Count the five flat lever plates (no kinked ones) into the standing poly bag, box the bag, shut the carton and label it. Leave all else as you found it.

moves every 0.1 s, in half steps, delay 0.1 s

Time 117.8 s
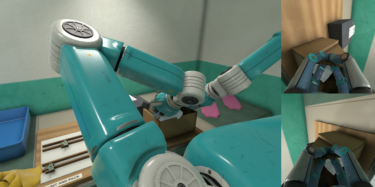C521 R552576407464565567464557426001t500492621i508500622m500507622r494500622e634509390 L518575390467565568419444514001t500507621i508500622m500493622r494500623e469514342

R502496502494504500500t500501500i499500500m500499500r501500500 L500494500498496496500t500501500i499500500m500501500r501500500
Rt500499500i501500500m500501500r499500500 L500494500498494496500t500502500i501500500m500499500r499500500
R500496502498504498500t500497500i503500500m500502500r498500500 Lt500502500i503500500m500497500r498500500
Rt500496499i503500499m500503499r497500499 Lt500503499i503500499m500497499r497500499
R500498502500500500500t500491500i509500499m500510499r489500499 Lt500508500i509500499m500491499r490500499
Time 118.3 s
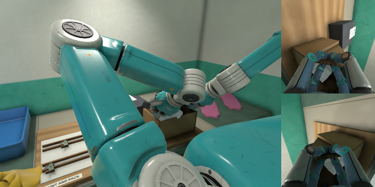C521 R552576408466567566462554425006t500490621i510500623m500509623r491500623e634509390 L518575390466567566417446512007t500510622i510500623m500490623r491500623e469514342

R502498500t500480501i519500500m500521499r479500499 Lt500520500i519500499m500481499r479500499
Rt500485502i517500501r480500500 Lt500515501i516500500m500483500
Rt500492501i510500501m500511501r489500501 Lm500489501r489500501
Rm500503501r497500501 Lt500502501i504500501m500496501
R502494498 L502496498
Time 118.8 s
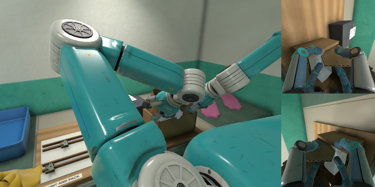C521 R553576408466567566462554425043t500472623i527500623m500528623r471500622e634509390 L518575390466567566417446512042t500528622i527500622m500473622r472500623e469514342

R505490492 L505492492500502500500r501500500
R509486483500502500500 L509484485
R512478477 L510476479
R514472475 L510474473
R514470473 L512472471
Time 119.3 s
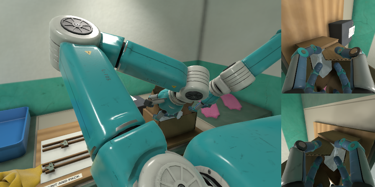C521 R555573404466567566461554425042t500472623i527500623m500528623r472500623e636507389 L520572387467567567417446513043t500528623i528500623m500472623r472500623e470513341

R512472473e507476483 L512472473
R508478477 L510478479
R505484486 L507484485
R504492494 L503492492
hold
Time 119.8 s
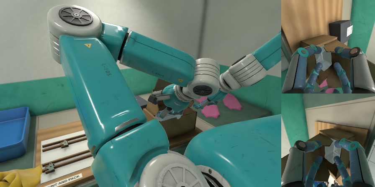C521 R557568399466567566461554425042t500472623i527500623m500528623r472500623e638503386 L522567381467567566417446513043t500528623i528500623m500472623r472500623e471508339

hold
hold
R497476492511490489500t500504500i496500500m500495500r504500500 L477506492493502490500t500495500i495500500m500504500r505500500
R493456486520480478500 L453518484487504481500
R489450481524478474500t500504500i496500500m500495500r504500500 L434526477482504473500t500495500i495500500m500504500r505500500e402534429
R493450483526476472500t500504500i496500500m500495500r504500500 L432528479478504470500t500495500i495500500m500504500r505500500
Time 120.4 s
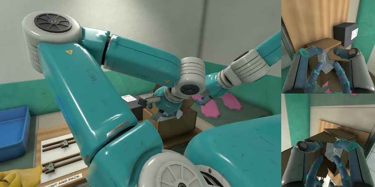C521 R556562397466564569475565428035t500475623i524500623m500524623r475500623e637499383 L515570379475574562412455518035t500524623i524500623m500475623r476500623e463511334

R493450484526476472500t500504500i496500500m500495500r504500500 L439522493475504468500t500495500i495500500m500504500r505500500
R491450485526476474500t500504500i496500500m500495500r504500500e493468466 L447512512475506468500t500495500i495500500m500504500r505500500
R489454487526474474500t500504500i496500500m500495500r505500500e495472466 L461500537475506468500t500495500i495500500m500504500r505500500
R489456491526474472500t500504500i496500500m500495500r505500500 L474488556477504468500t500495500i495500500m500504500r505500500
R486460497526476472500t500504500i495500500m500495500r505500500 L484478575478506470500t500495500i494500500m500505500r505500500
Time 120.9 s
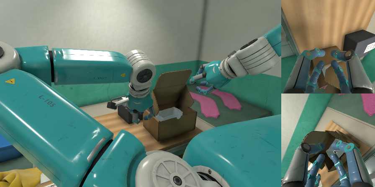C521 R554549394465554576510583445022t500482623i519500623m500517623r481500623e636491375 L502575382503590543405489529022t500516623i518500623m500480623r483500623e443522315

R480460502526476472500t500504500i495500500m500495500r505500500 L491470587478506470500t500495500i494500500m500505500r506500500
R478462506526476472500t500504500i495500500m500495500r505500500 L501470590478504470500t500495500i494500500m500505500r506500500
R478462506526476474500t500504500i495500500m500495500r505500500 L507474590478504470500t500495500i494500500m500505500r506500500
R479464508526474474500t500504500i495500500m500494500r505500500e499490484 L513480587478506470500t500495500i494500500m500505500r506500500
R477466512526474472500t500504500i495500500m500494500r505500500 L522490583480504469500t500495500i494500499m500505500r506500499
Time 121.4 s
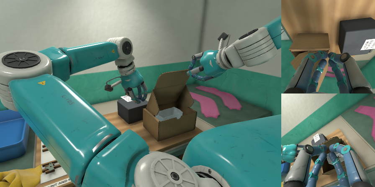C521 R548539395460545580543586473009t500488623i512500623m500511624r488500623e634488370 L502569406532592521408525532008t500509623i510500624m500487623r490500624e448527329

R475470516528476472500t500504501i495500500m500494500r505500500 L537502571486502477500t500495500i494500499m500505500r506500499
R473474518526476474500t500504501i495500500m500495500r506500500 L550514556491502487500m500505500
R473474518524476476500t500505500i494500500m500496499r506500500 L557524538496500494500m500506500
R475476520522478478500t500503498i496500498m500495497r504500498 L558532522500500498500t500496498i495500498m500504499
R477480518520480478500t500510494i485500491m500484490r515500491 L547530512500500498500t500489494i485500492m500512493r515500492
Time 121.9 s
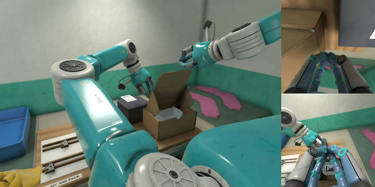C521 R540532401451537579566575506001t500492624i508500625m500507625r492500625e633487369 L515573421547588510414542530002t500507625i508500625m500492625r492500625e464535348

R479484516517484483500t500519488i473500480m500472480r527500480e494498496 L533522508t500481488i475500483m500522484r525500483
R488490507509492491500t500526480i464500467m500463466r536500467 L518510503t500473479i464500468m500533470r536500468
R496494498t500526479i463500465m500462464r537500465 Lt500471476i462500463m500535467r538500463
R500496498502500500500i464500466m500463464 Lm500534468
Lt500472477
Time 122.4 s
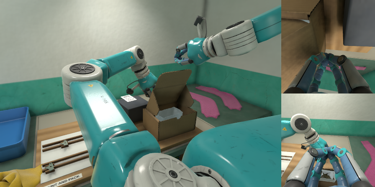C521 R536529404448534578572566519000t500495622i506500623m500504624r494500623e632487368 L521577423547588510415543530000t500505624i505500624m500495622r495500624e468537351

hold
R502502496 L500500498
R503520490 L501512492
R505540488 L503524488
R503540490 L505524488
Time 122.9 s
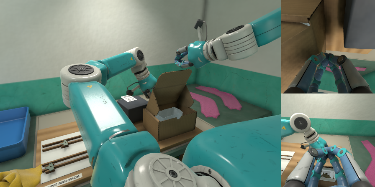C521 R537533403448534578572566519000t500496622i506500623m500504624r494500623e632487369 L521580422547588510415543530000t500505624i505500624m500495622r495500624e467538351

R503530492 L505516490
R507522485506502504500 L506506494
R510528477515502509500e478502496
R516536469517500511500e472502496
R517544463515500509500e464508499
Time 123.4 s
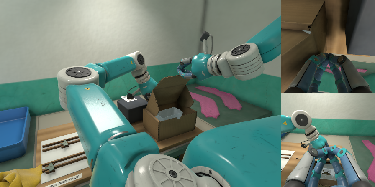C521 R539539397446525581569568524000t500495622i506500623m500504624r495500623e628488370 L521582421547588511415542530000t500505624i505500624m500495622r495500624e465539350

R512544473513500509500e456512503 Le500496500
R507538485513500509500
R504532496519502511500
R504528498525502514500
R500530498523500516500e432534503
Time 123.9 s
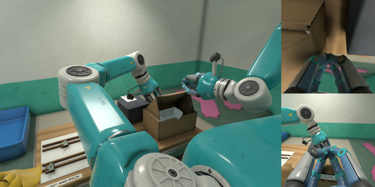C521 R542549391445507583562570535000t500496622i506500623m500504624r494500623e618492370 L521583421547588510415542530000t500505624i505500624m500495622r495500624e465539350

R498538502519500515500e427532491
R496544504515500509500e426528476
R496550504508500505500e429526469
R497548508e447534488
R497544508e469542516
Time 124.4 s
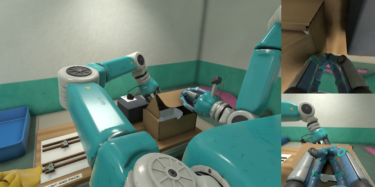C521 R542561392445492583556570544000t500496622i506500623m500504624r494500623e599499366 L521583421547588510415543530000t500505624i505500624m500495622r495500624e465539350

R497538508e482540525
R496530506498500498500e492534527
R498516504e500522520
hold
hold
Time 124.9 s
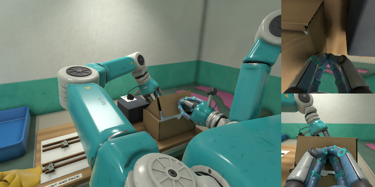C521 R541569394445493583556571544000t500496622i506500623m500504624r494500623e595508371 L521583421547588510415543530000t500505624i505500624m500495622r495500624e465539350

R500498500
R498498498498502498500t500524481i465500467m500464465r535500467
R489494493485504491500t500512490i477500481m500477480r523500481e509478487
R483490489475504484500t500487500i506500497m500506496r494500497e525462486
R486484495469504482500t500470502i530500500m500530500r470500500e544458497
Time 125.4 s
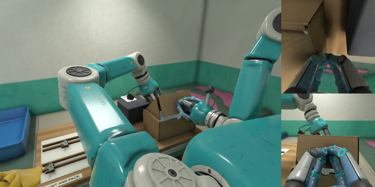C521 R540569393446501584560571538000t500494622i506500623m500505623r494500623e595506370 L521583421547588510415543530000t500505624i505500624m500495622r495500624e465539350

R490480505467504482500t500468502m500535501
R493476513469504482500t500476501i528500502m500534502r468500502
R493474517469504482500t500489499m500527500r479500500
R491476517469504482500m500521499r491500500
R491478517469504482500m500516499r498500500
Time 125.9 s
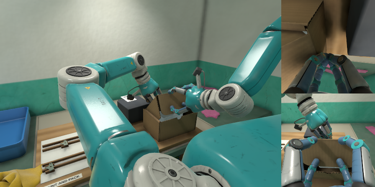C521 R537565395452535581573568513067t500460623i539500624m500540622r459500623e609496371 L521583421547588510415543530000t500505624i505500624m500495622r495500624e465539350

R491484515469504482500r501500500e530488502
R493492513469504482500m500505501e520494502
R493496511469502482500m500497501r501500500e515502509
R495500510469502482500m500491501
R495504512471504482500m500490501
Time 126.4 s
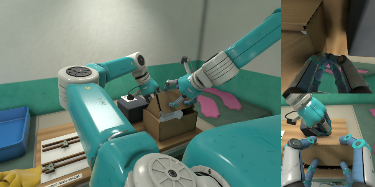C521 R535564398465568564584553490075t500459623i541500623m500548622r459500623e618494373 L522583421547588510415543530000t500505624i505500624m500495622r495500624e465539350

R495506510475504482500
R498508506477502484500
R500510504479502488500m500498500
R502514500492502495500
R504518494506502502500r501500501
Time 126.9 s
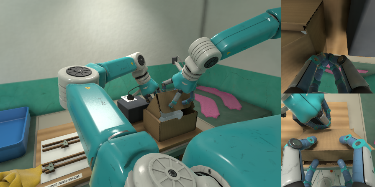C521 R535566400475583550589540479069t500459623i541500623m500542623r459500623e617499378 L522583421547588510415543530000t500505624i505500624m500495622r495500624e465539350

R505518490515500507500
R505516490519500509500
R505516490519500509500
R505516490515500507500i499500499e487490481
R505514490508500505500i498500499
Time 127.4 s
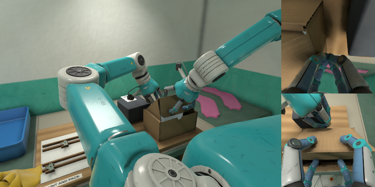C521 R536571398470574560587547485069t500459623i542500623m500541623r459500624e615497375 L522583421547588510415543530000t500505624i505500624m500495622r495500624e465539350

R505512488502500502500
R507510483492500495500
R508508477481502489500
R507508483475502488500t500501500i497500500r502500499
R505514490473500486500
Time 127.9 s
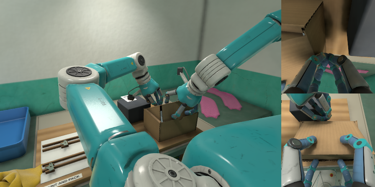C521 R537574394473579555588543481069t500459623i542500623m500541623r459500624e614497374 L522583421547588510415543530000t500505624i505500624m500495622r495500624e465539350

R504516494471498486500r500500499
R504516496471500486500t500501500r499500500
R504516498473500486500t500501500i496500500
R502518498477500488500
R500516500481500491500i497500501
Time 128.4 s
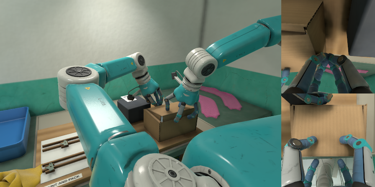C521 R538579392485594532593525472068t500460623i540500623m500541623r460500623e615504381 L522583421547588510415543530000t500505624i505500624m500495622r495500624e465539350

R500514500485500493500
R500510500492500495500i498500501
R500506498496500498500
R500502498498500500500i499500500
R500502498498500500500i499500500
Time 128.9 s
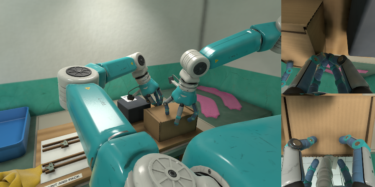C521 R538582392489597523594517470068t500460623i540500624m500541623r459500623e613509385 L522583421547588510415543530000t500505624i505500624m500495622r495500624e465539350

Ri499500500
Ri499500500
R500500500i499500500 L500496498
R502490498 L500484500
R502478496 L500470502
R502466496i501500500 L500462502
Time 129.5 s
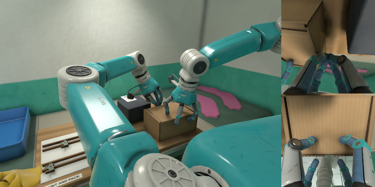C521 R539580392489597522594517470068t500460623i539500623m500541623r459500623e614508384 L521580421547588510415543530000t500505624i505500624m500495622r495500624e466538350

R500460496 L500460504
R500464496 L498464504
R500470498 L498472502
R502482498 L500482500
R502492498
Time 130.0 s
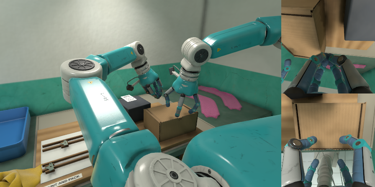C521 R538572391489597522594517470068t500460623i540500623m500541623r459500623e615506383 L521573422547588510415543530000t500505624i505500624m500495622r495500624e468535350

hold
hold
B500500499
B500500492
B501500477
B501500460
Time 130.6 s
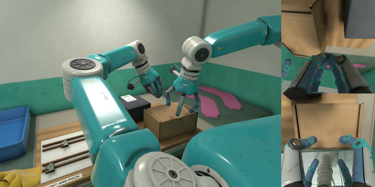C521 R540572392490597522593517469068t500460623i540500623m500541623r459500623e616505383 L523573423547588509415543532000t500505624i505500624m500495622r495500624e468534351

L504498500500502500500 B501498448
R502498500 B502496440
L502498502 B503494435
B503492435
R502496498 B502489442
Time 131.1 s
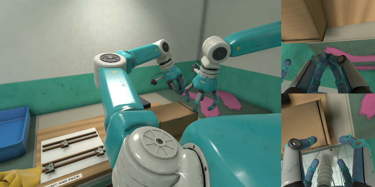C521 R563572400495597524583517446068t500460623i540500623m500541623r459500623e635505371 L555573434548587497426543552000t500505624i505500624m500495622r495500624e485535379

B502486450
B503484457
B503482469
B503481486
R496496496
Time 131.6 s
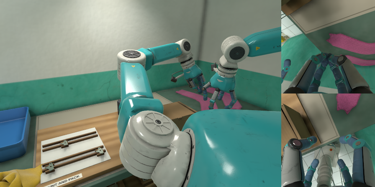C521 R576572401498597524575517436068t500460623i540500623m500541623r459500623e643505364 L572573437547588490434543562000t500505624i505500624m500495622r495500624e495535391

L498494494
hold
hold
hold
R500498498
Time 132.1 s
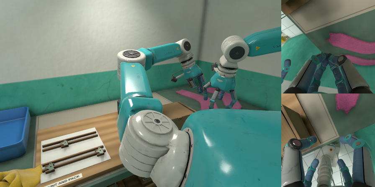C521 R576572401499597524575517436068t500460623i540500623m500541623r459500623e643505364 L572573437547587490434543562000t500505624i505500624m500495622r495500624e495535392

L500496498
hold
hold
R488492497501504508500t500502500i498500500m500498500r502500500 L473490492518514503500 B500500500
R478488498501508514500t500510500i490500500m500490500r510500500 L445482486536530503500t500478483i469500472m500527476r531500472
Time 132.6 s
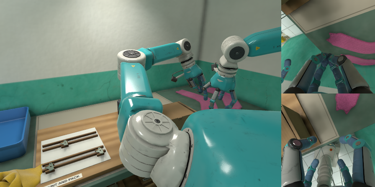C521 R576572401498597524574518435068t500460623i540500623m500541623r459500623e643505364 L571573437547588491435541563000t500505624i505500624m500495622r495500624e495535392

R473486494501508516500t500512500i488500500m500488500r512500500 L430474479542536503500t500497494i490500489m500508491r510500489
R476488496499508516500t500512500i488500500m500488500r512500500 L426478482544536505500t500515499i513500498m500486500r487500498
R478490498499508516500t500512500i488500500m500488500r512500500 L428482481546538505500t500519500i519500500m500481502r481500500
R473488494501510518500t500512500i488500500m500488500r512500500 L426482480546540505500m500483503
R475486494501510518500t500505500i489500500m500488500r511500500 L428482477544540505500
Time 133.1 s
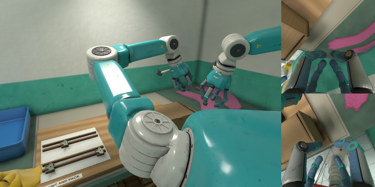C521 R568569400484595525564530429032t500479623i523500624m500524623r477500623e644506364 L550567432544588516465501594029t500522623i520500623m500480623r480500623e469531381

R478486496501508518500t500505500i494500500m500494500r506500500 L430484479544538505500
R478488496501508518500t500502500m500497500 L430482481546538505500
R475488494501510518500t500508497i491500496m500491496r509500496 L428478481546538505500
R473486494501510518500t500501499i498500499m500498499r502500499 L426476480544538505500
R472486496499510518500t500506497i491500496m500491496r509500496 L426476478544538505500
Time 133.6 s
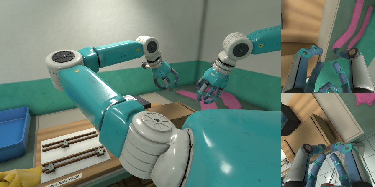C521 R561567400471592528552540425015t500486622i514500622m500514622r486500622e645505363 L532563428549580534498462592036t500525623i525500623m500476623r475500623e452532368

R474488496499508518500t500509496i486500493m500487493r513500493 L426482480546538505500
R476488496501508518500t500510495i485500492m500485492r515500492 L429486483546538505500
R476486496501510518500t500494503i508500504m500507504r493500504 L427492491546540505500
R474488496501510518500 L426496498546540505500
R476488496499508516500t500494503 L426502504544536505500
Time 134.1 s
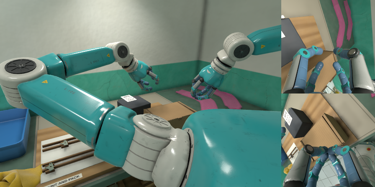C521 R554564399459585532538548421008t500488621i509500621m500510621r491500620e644505363 L512559424562564546529427562036t500525623i525500623m500475623r475500623e437534345

R478486496499508516500 L431506509542534505500
R478486496501508516500 L433512515542536505500
R478486496501508516500 L431520519542536505500
R476486496501508516500 L432526523542536505500
R476488496501508516500 L430528527545536507500
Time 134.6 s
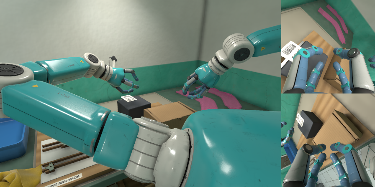C521 R547561399449578535524553418017t500484623i516500623m500515623r485500623e643503362 L493564429575548546546413517036t500525623i525500623m500475623r475500623e433534334

R475490494499508516500e485484487 L428528530547538506500
R475488492499510518500e485482485 L424526528548540504500e506536548
R477486494501510518500e487484485 L424526528548540504500
R480488496501508516500 L430526531546538505500
R482488497501506514500 L444530530540534505500
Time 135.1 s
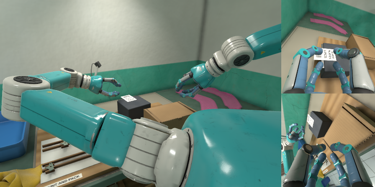C521 R540558397440569541508555417018t500484623i516500623m500515623r485500623e639499359 L473572437588534534545420462036t500525623i525500623m500475623r475500623e434543345

R484488497501506512500 L462528527535528505500
R484488497501506510500 L490524521524518502500
R484490497501506510500 L515522515512508501500
R488492497501504508500 L521516508
R496494496500502504500 L512504503
